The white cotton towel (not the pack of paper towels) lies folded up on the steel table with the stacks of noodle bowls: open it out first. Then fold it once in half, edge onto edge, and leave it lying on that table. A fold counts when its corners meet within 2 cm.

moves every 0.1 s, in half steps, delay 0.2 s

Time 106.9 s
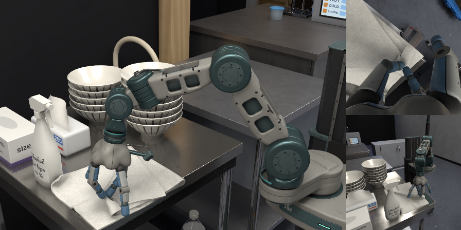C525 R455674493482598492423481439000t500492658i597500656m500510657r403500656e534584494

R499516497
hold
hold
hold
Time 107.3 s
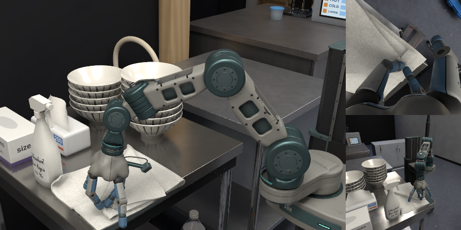C525 R454680492482598491423481439000t500492658i597500656m500510657r403500656e531586494

R499502497
R497504492m500461468
Rt500519486i507500497m500471478r493500497
Rt500500495i515500492m500494493r485500492
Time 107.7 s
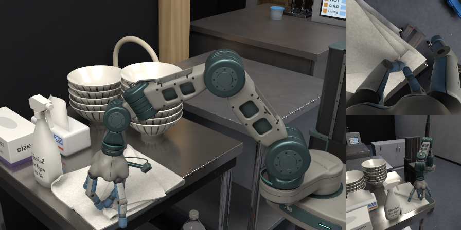C525 R454681492482598491423480439000t500492658i597500656m500510657r403500656e531586494

Rt500486500i522500486m500512500r478500486
Rt500484501i518500487m500516501r482500487
Rt500484502i512500490m500517503r488500490
Rt500493501i507500494m500508502r493500494
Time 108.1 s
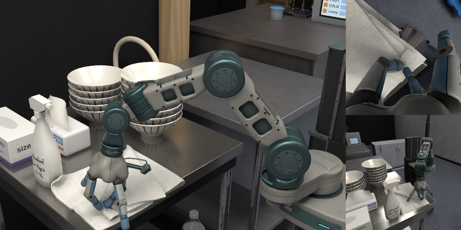C525 R453681491482598491423480439011t500484656i614500646m500514655r386500646e530587493

Rm500502500
Rm500499500
hold
hold
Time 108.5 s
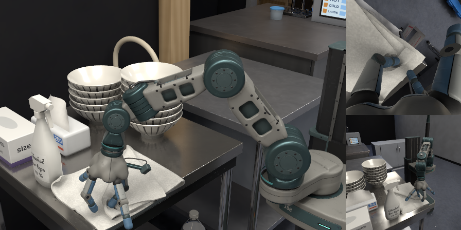C525 R453681491482598491423480439033t500474658i624500638m500526658r376500638e530587493

R496470496t500489500m500510500
R493444492501500498500t500491500m500506500
R496448496t500487500m500513500
R499470506502502496500t500493500
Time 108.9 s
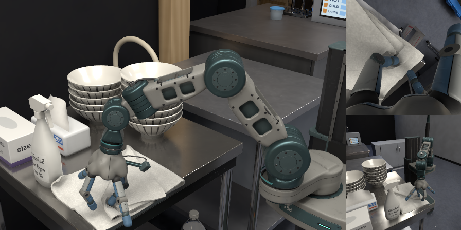C525 R453677490482598491423480439041t500469658i624500638m500529658r376500638e531586493

R511490537505504494500t500496500
R521500569507506490500e502502514
R529502590505508489500
R531504594505510489500
